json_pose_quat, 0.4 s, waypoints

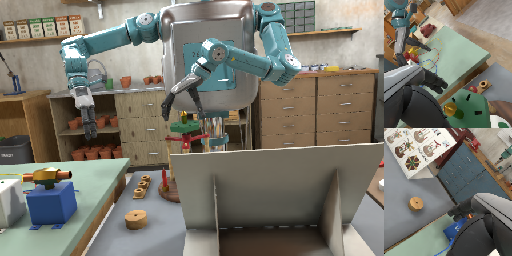R 458 -379 243, 0 1 -100, 93 37 0, 96, tips 15 -12 123, 22 106 124, 4 106 125. L 394 -90 259, -4 -2 -100, -3 100 -2, 96, tips 15 12 123, 21 -106 124, 4 -106 126. Base. Camera 1400 2 469, -97 -7 -25, -5 100 -8
{"right": {"position": [0.458, -0.379, 0.243], "rotation": [0.001, -0.562, -0.827, -0.003], "gripper": 0.096, "thumb": [0.015, -0.012, 0.123], "index": [0.022, 0.106, 0.124], "middle": [0.004, 0.106, 0.125]}, "left": {"position": [0.394, -0.090, 0.259], "rotation": [0.020, 0.017, -1.000, 0.008], "gripper": 0.096, "thumb": [0.015, 0.012, 0.123], "index": [0.021, -0.106, 0.124], "middle": [0.004, -0.106, 0.126]}, "base": [0.000, 0.000, 0.000]}

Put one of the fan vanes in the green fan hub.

{"right": {"index": [0.021, 0.106, 0.125]}, "left": {"position": [0.378, -0.080, 0.298], "rotation": [0.020, 0.012, -1.000, 0.008], "gripper": 0.087, "thumb": [0.015, 0.004, 0.124], "index": [0.021, -0.093, 0.125], "middle": [0.004, -0.098, 0.125]}}
